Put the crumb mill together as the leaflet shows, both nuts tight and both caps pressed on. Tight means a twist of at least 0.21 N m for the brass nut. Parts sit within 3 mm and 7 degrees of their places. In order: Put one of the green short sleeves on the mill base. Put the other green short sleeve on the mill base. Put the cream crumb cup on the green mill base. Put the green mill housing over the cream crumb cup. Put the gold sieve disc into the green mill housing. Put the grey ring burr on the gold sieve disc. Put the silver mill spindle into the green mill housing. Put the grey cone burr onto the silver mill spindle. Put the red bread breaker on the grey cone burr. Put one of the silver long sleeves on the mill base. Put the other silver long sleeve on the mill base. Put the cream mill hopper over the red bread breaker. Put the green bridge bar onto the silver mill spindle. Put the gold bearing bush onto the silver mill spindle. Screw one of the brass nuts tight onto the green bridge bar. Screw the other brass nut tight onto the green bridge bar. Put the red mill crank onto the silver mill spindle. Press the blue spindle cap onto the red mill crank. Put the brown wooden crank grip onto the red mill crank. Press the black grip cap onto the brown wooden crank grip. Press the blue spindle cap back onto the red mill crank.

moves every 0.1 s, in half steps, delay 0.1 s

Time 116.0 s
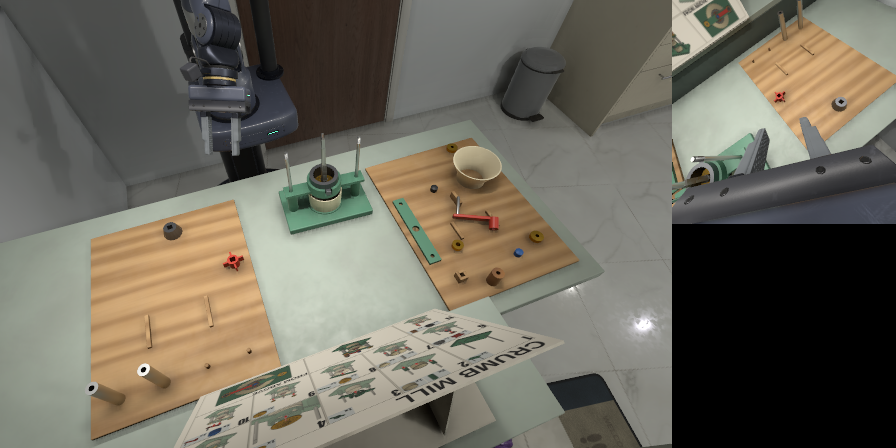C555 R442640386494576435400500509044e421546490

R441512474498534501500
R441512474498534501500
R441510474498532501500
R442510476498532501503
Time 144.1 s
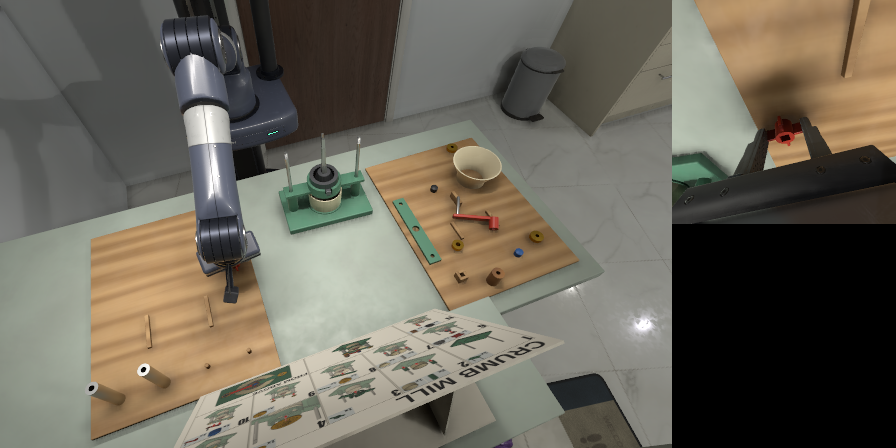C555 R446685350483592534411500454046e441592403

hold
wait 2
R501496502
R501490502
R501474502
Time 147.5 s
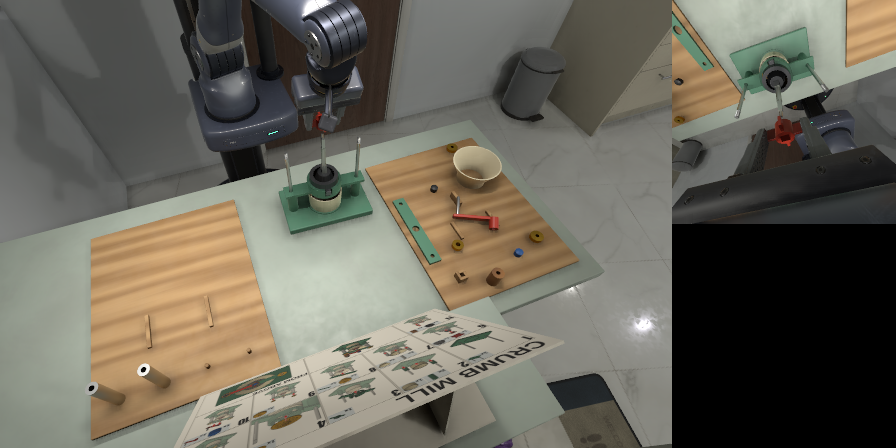C555 R496625393489593535404500471045e453560441

hold
R497500500
hold
hold
hold
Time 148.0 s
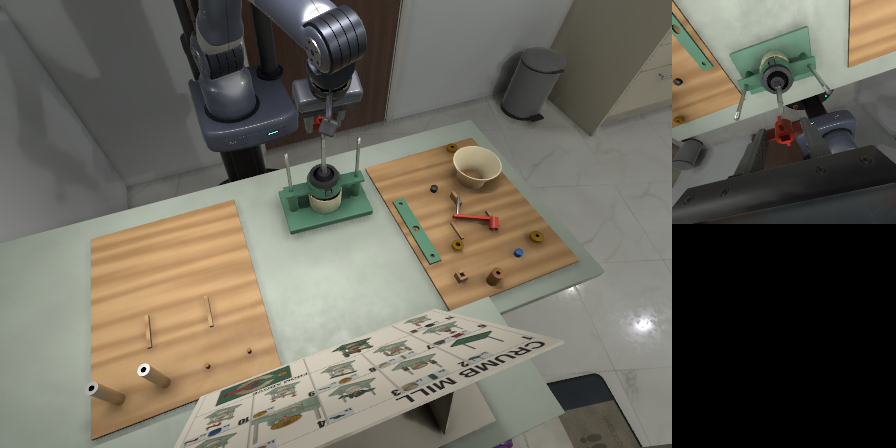C555 R496626393489593536404500471045e453560441

R498500501
hold
R500502503
R497506503
R497512503
R497516500
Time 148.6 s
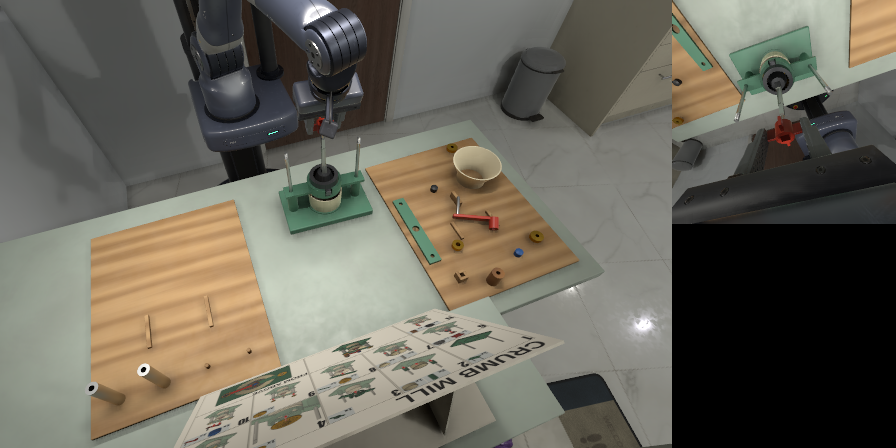C555 R496627394489593536404500471045e453560441

R498526501
R498534501
R498538501
R497540500
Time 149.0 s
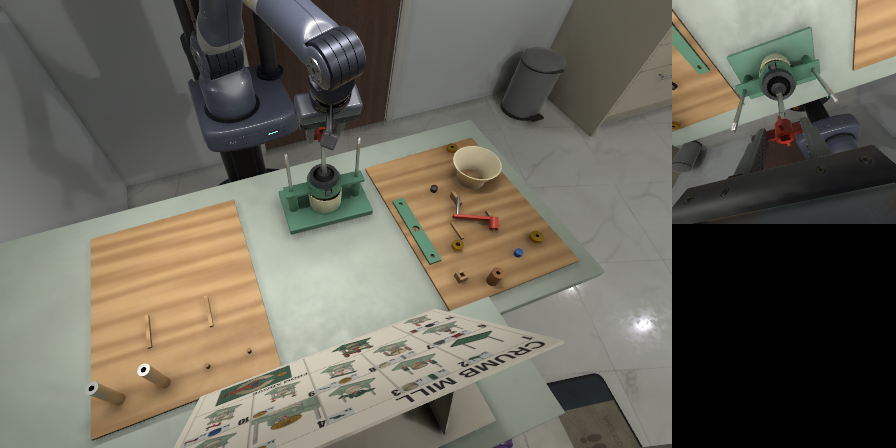C555 R496634394489593536404500471045e454561440

R498540501
R498538501
R498536501
R498534501
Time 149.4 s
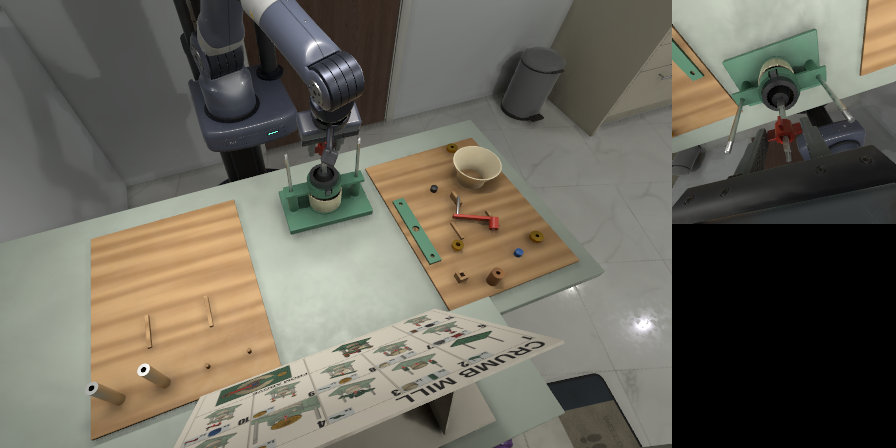C555 R496643393489593536404500471045e455562438

R497528500
R496520501
R496514501
R498512501
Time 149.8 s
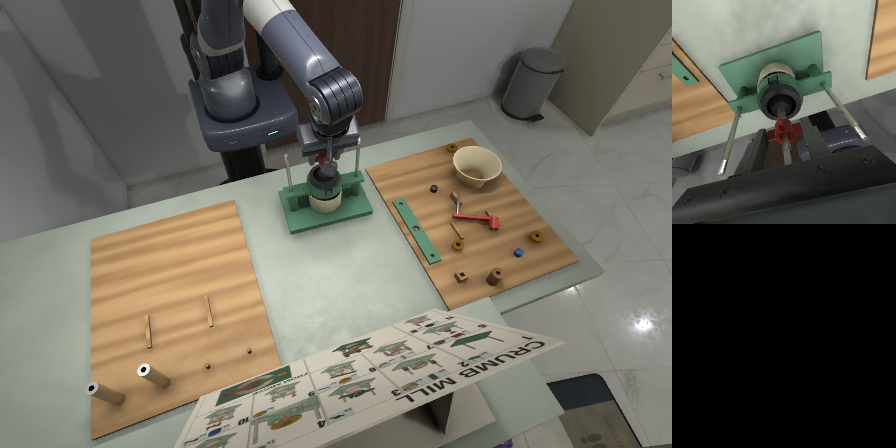C555 R496649393489593536404500471045e456564437

R498510501
R498510501
R497512503
R498514504
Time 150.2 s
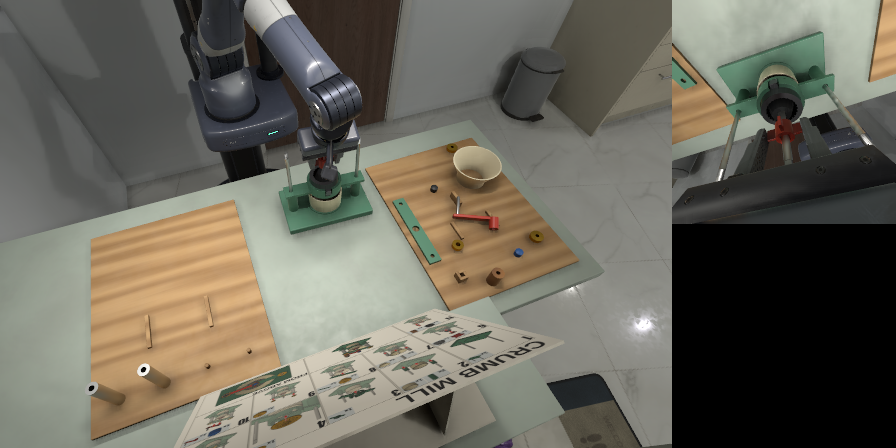C555 R496652393489593536404500471045e456564436

R498514501
R500512500
R497512500
R498510501
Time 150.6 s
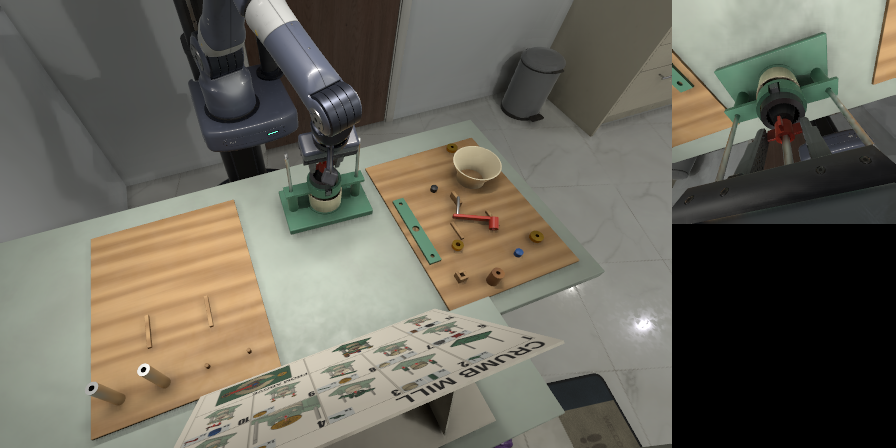C555 R496655394489593536404500471045e457565435

R498506501
R498502501
hold
hold
R498500501500500500515
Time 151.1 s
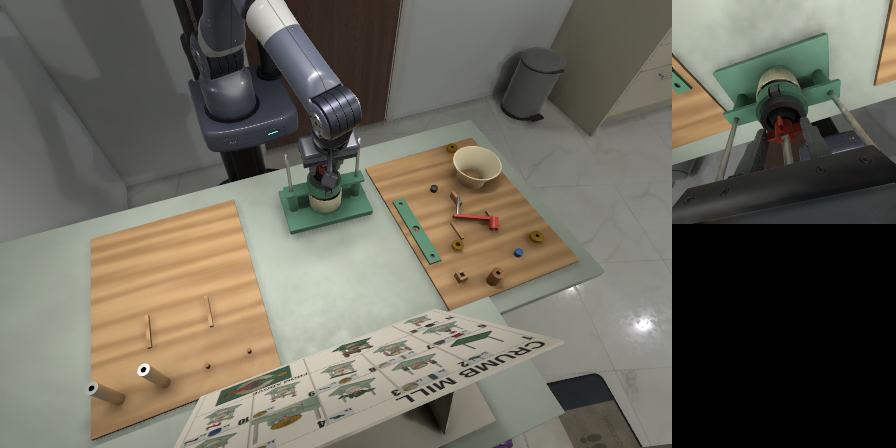C555 R496656394489593536404500471045e458566435

hold
hold
R497498500
hold
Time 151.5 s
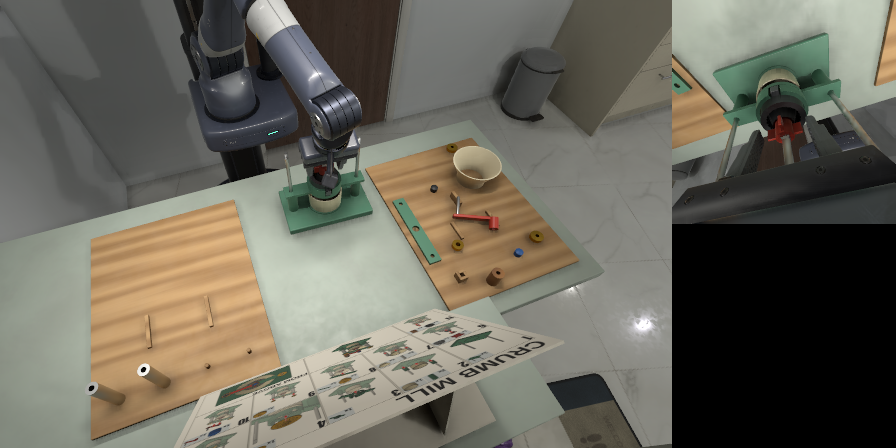C555 R496656394489593536404500471060e458566435

hold
R498498501
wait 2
R498496501
R498490501
R496472501
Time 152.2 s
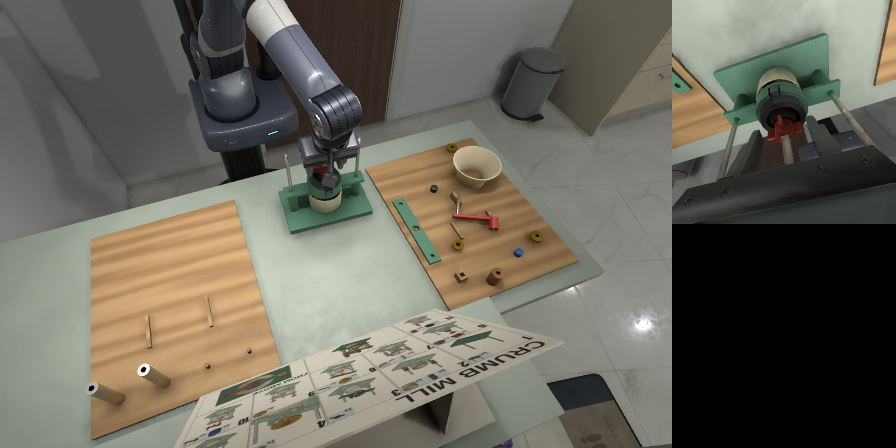C555 R496656393489593536404500471060e457566435

R496456501
R498442501
R500432500
R502420496
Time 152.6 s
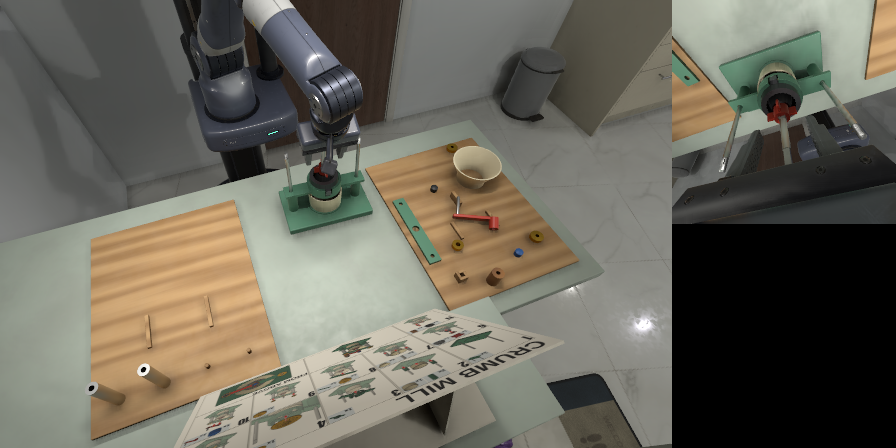C555 R496646393489593536404500471060e456564437

R499420490499500498503
R489438475495500497500
R477460461488500495497
R465484448483498493496
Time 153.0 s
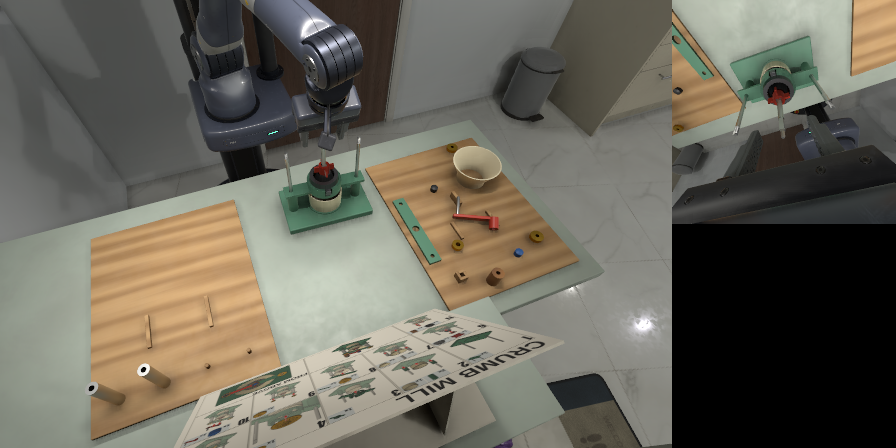C555 R495631389491594533404501471063e454561439

R456500440479498491500
R452506436477498491495
R451506434477498491500
R451504431475498493496
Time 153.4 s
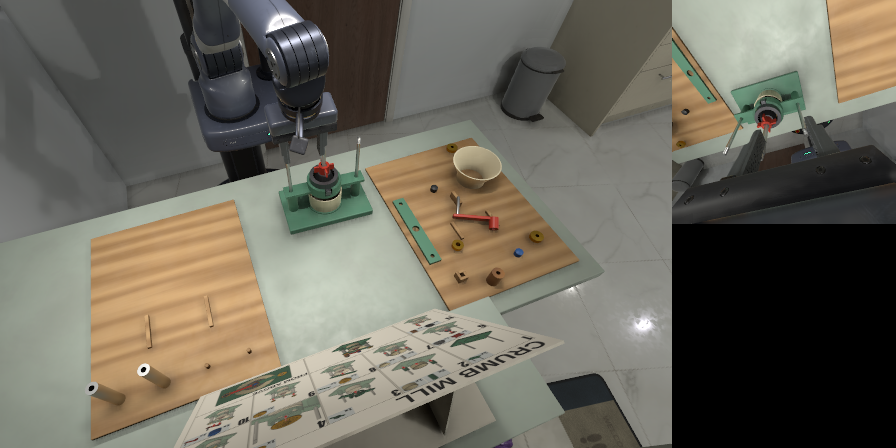C555 R486631376497598517405502469054e448560439

R451502428475498495496
R453502430475498495500
R452506433476498494500
R448512431476502494500
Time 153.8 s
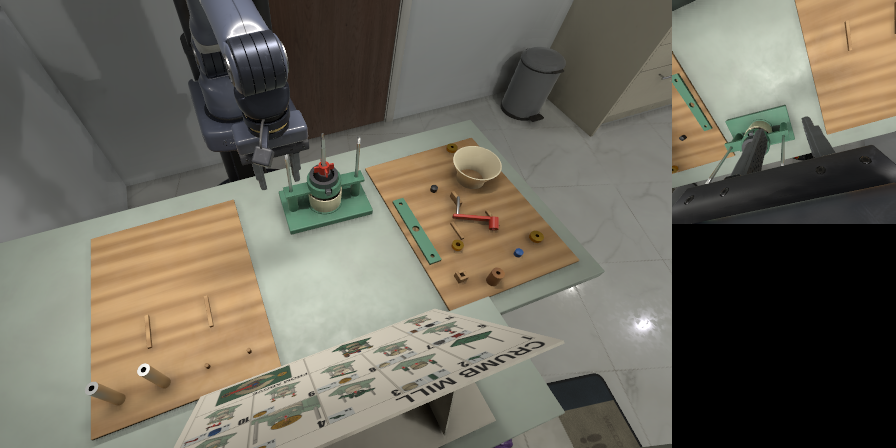C555 R475632360501600499406501467050e443559438

R446518428478506496500
R442524423479512494500
R442528423480514496497
R440530422480516496507
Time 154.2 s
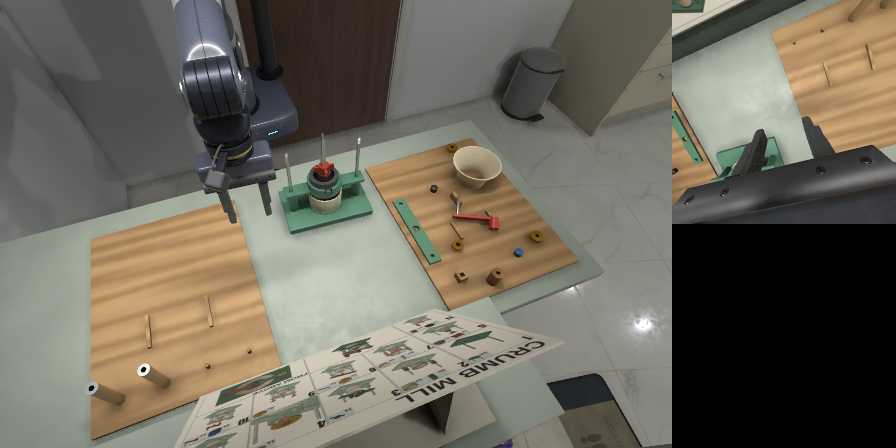C555 R463636343505598483404500473050e439560434

R439530420480516496500
R436528423480514496500
R436528423479514497500
R436528423479514497500
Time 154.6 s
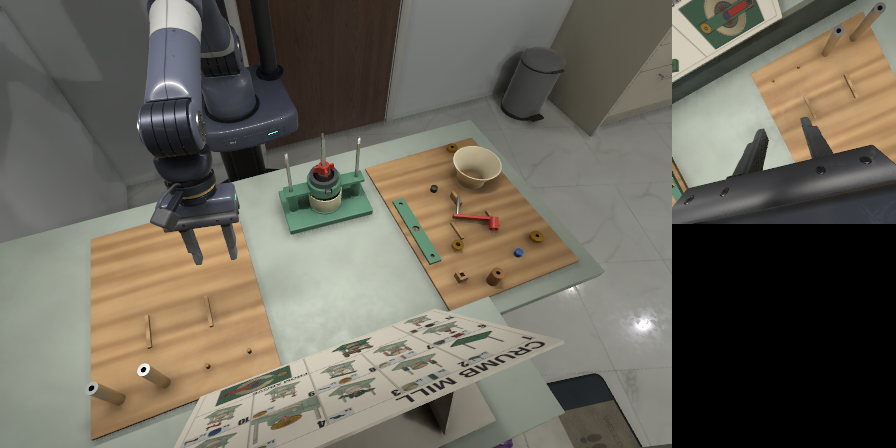C555 R450643325505595469401500484047e434565426

R437528425479514497496
R437528425480512499500
R439526426480512499500
R437526427480512499500
